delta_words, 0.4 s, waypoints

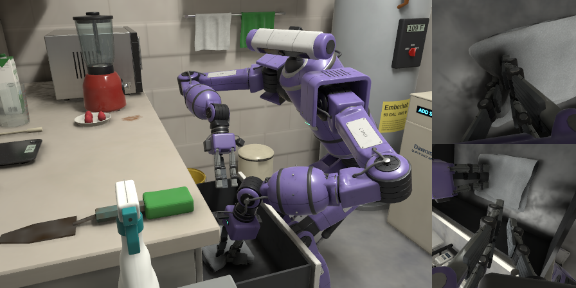R 20 577 1068, 9 84 -54, -26 55 80, 14. L 26 716 865, -24 96 15, -26 -21 94, 8. Camera 1327, -1 38 93, 100 2 0

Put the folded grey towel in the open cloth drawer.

R right 0 L right 18 near 59 tipaway 0 close 2
